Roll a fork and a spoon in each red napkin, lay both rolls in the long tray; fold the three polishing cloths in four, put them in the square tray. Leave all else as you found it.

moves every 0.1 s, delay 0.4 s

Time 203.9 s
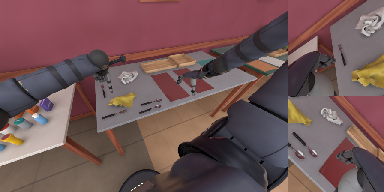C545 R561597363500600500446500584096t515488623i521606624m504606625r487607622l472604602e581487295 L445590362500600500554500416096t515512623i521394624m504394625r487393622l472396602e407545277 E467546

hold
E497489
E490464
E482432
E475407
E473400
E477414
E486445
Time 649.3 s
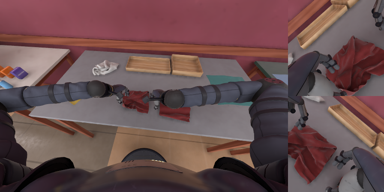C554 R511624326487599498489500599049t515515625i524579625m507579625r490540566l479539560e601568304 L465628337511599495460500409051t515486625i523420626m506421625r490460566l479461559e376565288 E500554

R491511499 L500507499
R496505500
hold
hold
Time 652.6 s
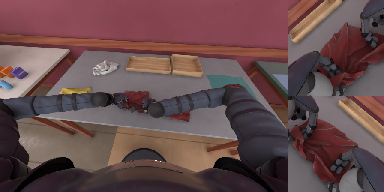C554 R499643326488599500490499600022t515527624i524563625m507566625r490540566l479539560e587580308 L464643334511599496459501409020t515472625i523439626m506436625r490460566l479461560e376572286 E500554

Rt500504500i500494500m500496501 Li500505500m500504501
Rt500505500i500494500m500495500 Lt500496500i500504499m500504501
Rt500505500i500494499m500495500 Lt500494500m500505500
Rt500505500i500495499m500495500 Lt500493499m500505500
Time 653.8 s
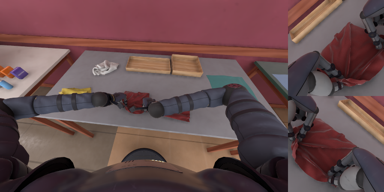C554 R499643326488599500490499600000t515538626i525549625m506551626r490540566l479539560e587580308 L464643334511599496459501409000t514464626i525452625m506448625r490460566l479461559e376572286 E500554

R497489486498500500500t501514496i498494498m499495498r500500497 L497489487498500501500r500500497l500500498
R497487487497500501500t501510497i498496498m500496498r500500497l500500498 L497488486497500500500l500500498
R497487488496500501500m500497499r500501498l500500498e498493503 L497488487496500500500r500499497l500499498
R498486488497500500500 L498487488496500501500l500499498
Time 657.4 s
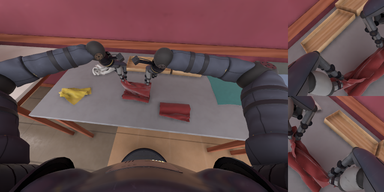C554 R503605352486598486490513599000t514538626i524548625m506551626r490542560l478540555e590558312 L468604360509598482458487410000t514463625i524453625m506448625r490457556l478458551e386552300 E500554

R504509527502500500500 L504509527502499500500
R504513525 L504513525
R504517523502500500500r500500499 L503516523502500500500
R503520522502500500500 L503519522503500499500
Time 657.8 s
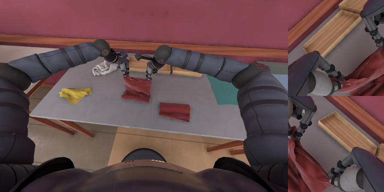C554 R505608365486598488491511599000t514538626i524548625m506550626r490542560l478540555e588559312 L469608373509598484458489410000t514463625i524453625m506448625r490457556l478458551e392554306 E500554

R503520521502500500500t502512497i499496499l500500499 L503520522
R503520521503500500500t502513496i498495498m500495498r499500498 L503521521502500500500
R504520521t502514496r499501498l500501498 L503520520502500500500
R504521520502501500500t501512496 L503520520503500500500
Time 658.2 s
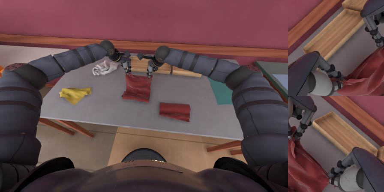C554 R507614376486599490490509599000t514538626i524548625m506550626r490542560l478540555e585562314 L471614384510599486459491409000t514463625i524453625m506448625r490457556l478458551e400557310 E500554

R503521519503501499500t501513496m499494497r500501498l500501498 L503521520503500500500
R503522518504500499500t502514496e489507502 L502522519504500499500
R502522516504500500500t502515495i498493497 L502522516504499499500
R502517512504500500500 L501518512504499500500
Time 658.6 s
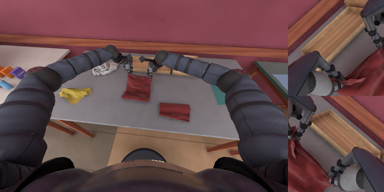C554 R508623386487599492490507599000t514539625i524549625m507551626r490542558l478541553e581567314 L472623394510599488458494409000t514463625i524453625m506448625r490457556l478458551e408563314 E500554

R501511507 L501511508
R501504504t501511496i497494498m500495497 L501505503
R500501501t501508497i497496498m500496498r500500501l501500501 L500501501501500500500
Rr500499502l501499502
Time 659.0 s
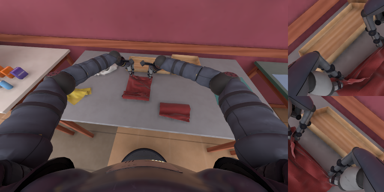C554 R509633394487599497490502600000t514539625i525549625m506551626r490543556l478542551e576571315 L474633402511599493459498409000t514463625i524453625m506448625r490457556l478458551e417570315 E500554

Rr500499502
Ri499497499r500499502
R501499499l500500501 L500498499
R500494497r500500501 L500493496
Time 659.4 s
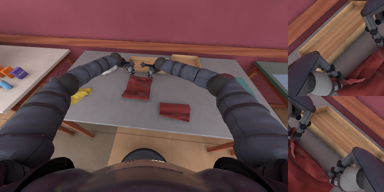C554 R510635395487599498490500600000t514538625i524548625m507551626r490543557l478542552e574573315 L474636403511599495459500409000t514463625i524453625m506448625r490457556l478458551e420572316 E500554

R499489494 L499488493e488490499
R498484490500499499500 L497483489e483486498
R498480488 L498480486500499500500t502485495
R498479487500499500500 L498478486
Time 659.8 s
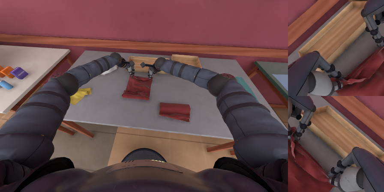C554 R510635395487599498490500600000t514538625i524548625m507551626r490541559l478541554e575573315 L474635403511599495459500409000t514463625i524452625m506448625r490457556l478458551e419572316 E500554

R498480487 L498478486
R498481487 L497479485499499500500
R498482485499499500500 L497480483
R497483483 L497481482499500500500
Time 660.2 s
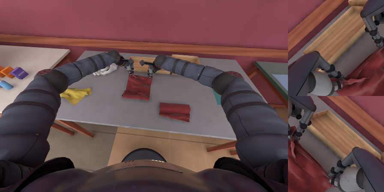C554 R509628391488599499489500599000t514538625i524548625m507551626r490542560l478541554e578570315 L473627398511599496460501409000t514463625i524453625m506448625r490457556l478458551e412567315 E500554

R497484482499499500500e508490499 L497482481498500500500
R497485482498499500500e508490499 L497483481e487488493
R497485482e507493498 L497484481498499500500
R497485481498500500500e507492498 L497484480
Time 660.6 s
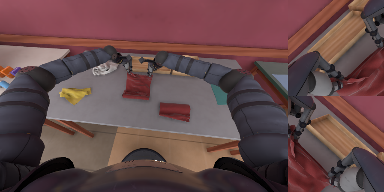C554 R508619384488599498488500599000t514538625i524548625m507551626r490542560l478541554e582566314 L472618391511599495461500408000t514463625i524453625m506448625r490457556l478458551e404562312 E500554

R497487481498499500500 L497484479498500500500
R496488480 L497485479498500500500
R496489479498499500500 L496488478
R497491479 L496489477498499500500
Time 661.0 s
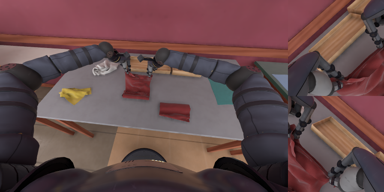C554 R506612376488599497488502599000t514538625i524548625m507551626r490542560l478541554e586563313 L470611382511599493462498408000t514463625i524453625m506448625r490457556l478458551e397556309 E500554

R497491479 L496490477
R496491478498499501500 L497491476498500500500
R496492479 L496491477498500501500
R497494484e502499499 L497493483e492492493
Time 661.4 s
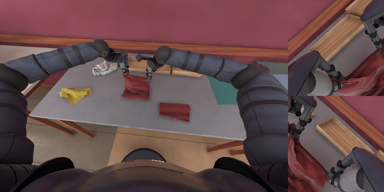C554 R505607367488599494486504599000t514538625i524548625m507551626r490542560l478541554e588560312 L469604373511599492462496408000t514463625i524453625m506448625r490457556l478458551e391553305 E500554

R499496490e501493500 L498496489499500500500
R500498495499500500500e501494500 L499498495
hold
hold
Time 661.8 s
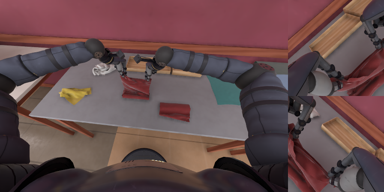C554 R503604358487599492485506599000t514538625i524548625m507551626r490542560l478541554e590559312 L467600363511599490463494407000t514463625i524453625m506448625r490457556l478458551e386551300 E500554

hold
hold
hold
R499497497 L500497497
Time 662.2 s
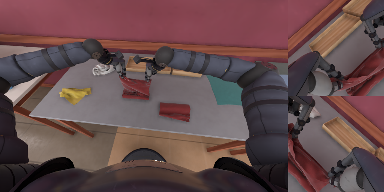C554 R503603356487599492486506599000t514538625i524548625m507551626r490542560l478541554e591557311 L467600360511599489463494407000t514463625i524453625m506448625r490457556l478458551e384550299 E500554

R499494495 L500494495
R499492493 L499492493
R500491491 L498491491
R499490491 L498490490
R499490492 L499490491
R499492493 L499493494
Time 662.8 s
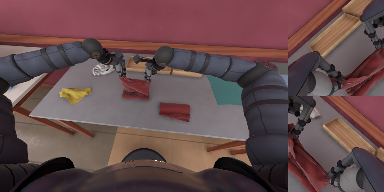C554 R503602355487599491485507599000t514538625i524548625m507551626r490542560l478541554e591557311 L467599359511599489463494407000t514463625i524453625m506448625r490457556l478458551e384549298 E500554

R500495496 L499496496
R500497498 L500498498
R500499499 L500499499
hold
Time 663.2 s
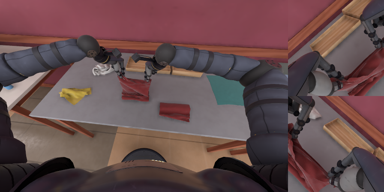C554 R502598351487599492485506599000t514538625i524548625m507551626r490542560l478541554e591555311 L466594356511599489463494407000t514463625i524453625m506448625r490457556l478458551e382548297 E500554

hold
hold
hold
hold
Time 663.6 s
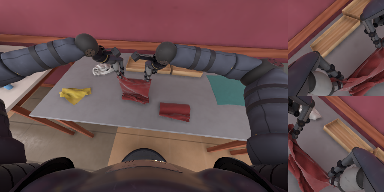C554 R502596350487599492486506599000t514538625i524548625m507551626r490542560l478541554e591554311 L466593354511599489463494407000t514463625i524453625m506448625r490457556l478458551e381548296 E500554

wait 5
R499501493 L499501493
R499502486 L499502486
R498503480 L498504479
R498504476 L498505475
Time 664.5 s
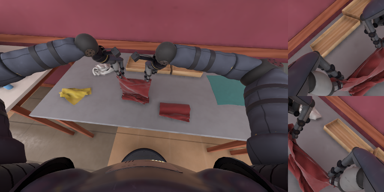C554 R502596350487599492485507599000t514538625i524548625m507551626r490542560l478541554e591554311 L466593354511599489463494407000t514463625i524453625m506448625r490457556l478458551e381548296 E500554

R498506475 L497507475
R497507476e500501500 L497508475
R497508476e498500501 L497510475
R497510476 L497511476e492503489
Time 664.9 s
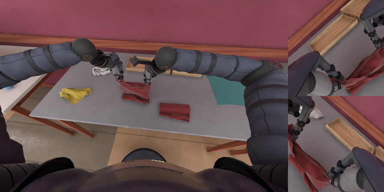C554 R501597343487599492485506599000t514538625i524548625m507551626r490542560l478541554e592555311 L465595347511599489463494407000t514463625i524453625m506448625r490457556l478458551e379548293 E500554

R498511477 L498513477e494503491
R498512478 L498513478
R498515479 L498516478499500500500
R497516480 L498516479
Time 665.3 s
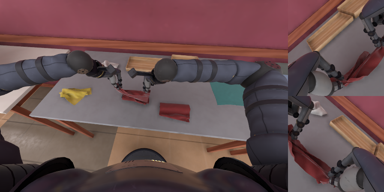C554 R500601332487599492486506599000t514538625i524548625m507551626r490542560l478541554e592556311 L464599336511599489463494407000t514463625i524453625m506448625r490457556l478458551e375550288 E500554

R497517481 L498518481
R498518483 L498519482
R499520485 L498521484
R499522486 L499522486
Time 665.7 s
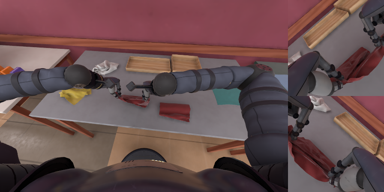C554 R499607323487599492486506599000t514538625i524548625m507551626r490542560l478541554e590560312 L463605326511599489463493407000t514463625i524453625m506448625r490457556l478458551e371552284 E500554

R499523488 L499523487
R499523489e495512499 L499524489501500500500
R499523490501500499500 L499525491e499510497
R499522491 L499524492501500500500e501510498
